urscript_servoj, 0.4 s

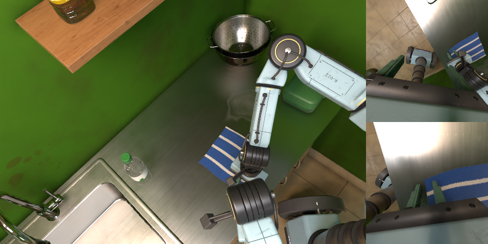R joints -64 140 44 122 83 -46 30, 401 -176 925, 17 13 -98, 75 -66 4, 28. L joints 105 9 -76 81 -77 108 -103, 421 -8 1187, 0 0 -100, 0 -100 0, 110. Torso joints 303. Camera 461 116 1910, 13 -50 -86, -99 1 -16
servoj([-1.1234, 2.4415, 0.7624, 2.1226, 1.4458, -0.7956, 0.5202]) # right
rq_move(190) # right
servoj([1.8405, 0.1498, -1.3197, 1.4179, -1.3389, 1.8911, -1.8018]) # left
rq_move(0) # left
set_torso([0.303])

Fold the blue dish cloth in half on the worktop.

servoj([-1.1274, 2.4356, 0.7582, 2.1060, 1.4572, -0.7896, 0.4930]) # right
rq_move(223) # right
servoj([1.8408, 0.1491, -1.3196, 1.4163, -1.3389, 1.8915, -1.8026]) # left
